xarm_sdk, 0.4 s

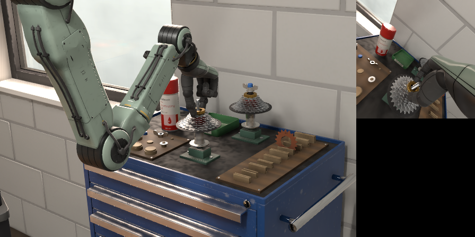R 548 258 146, 3 3 -100, 87 49 4, 19, tips 19 29 148, 20 81 150, 8 54 78, -14 51 69. Base. Camera -190 -1109 656, 42 85 -33, 89 -46 -5
arm.set_servo_cartesian([548.1, 258.1, 146.4, 177.7, -0.4, 119.3])
arm.set_gripper_position(139)
arm.move_thumb(19.0, 29.3, 148.4)
arm.move_index(20.3, 80.8, 149.8)
arm.move_middle(8.1, 53.5, 78.2)
arm.move_ring(-13.8, 50.6, 69.4)
base.move(0.0, 0.0, 0.0)

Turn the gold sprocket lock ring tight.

arm.set_servo_cartesian([547.9, 258.7, 145.2, 177.7, -0.4, 115.2])
arm.set_gripper_position(27)
arm.move_thumb(22.7, 53.4, 142.4)
arm.move_index(23.4, 58.8, 142.8)
arm.move_middle(8.1, 53.6, 76.2)
arm.move_ring(-13.8, 51.4, 67.7)
